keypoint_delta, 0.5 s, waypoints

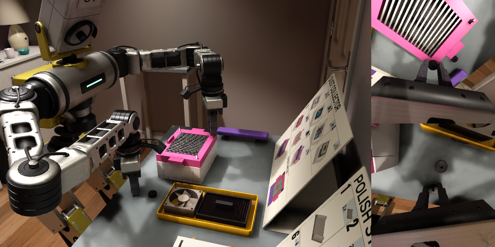R -171 537 726, 0 100 0, 15 0 -99, 22. L 61 450 904, 0 100 0, -8 0 100, 23. Base. Camera 1351, -2 43 90, 100 6 0

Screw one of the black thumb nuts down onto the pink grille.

R500501501500499495498499504 L502500500527500487473500513 B499500500
